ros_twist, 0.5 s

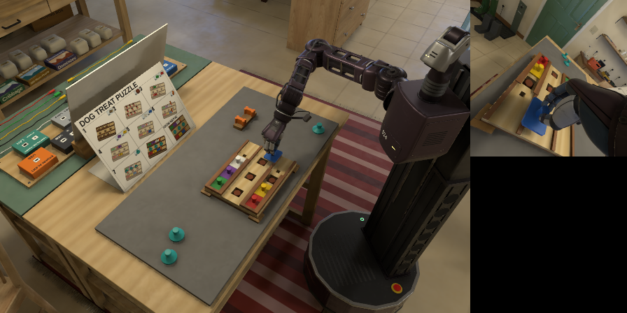R 447 -143 96, 0 0 -100, 80 61 0, 10, tips 13 28 104, 20 52 105, 5 51 105, -8 35 47, -18 34 43. Base. Camera 783 797 1120, -14 -67 -73, -98 20 0

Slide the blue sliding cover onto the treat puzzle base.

twist: {linear: {x: -0.036, y: 0.054, z: -0.026}, angular: {x: 0.00, y: 0.01, z: 0.08}}
gripper: {position: 0.000}
thumb: {thumb_x: 0.000, thumb_y: 0.000, thumb_z: 0.000}
index: {index_x: 0.000, index_y: 0.000, index_z: 0.000}
middle: {middle_x: 0.000, middle_y: 0.000, middle_z: 0.000}
ring: {ring_x: 0.000, ring_y: 0.000, ring_z: 0.000}
little: {little_x: 0.000, little_y: 0.000, little_z: 0.000}
cmd_vel: {linear: {x: 0.000, y: 0.000}, angular: {z: 0.000}}
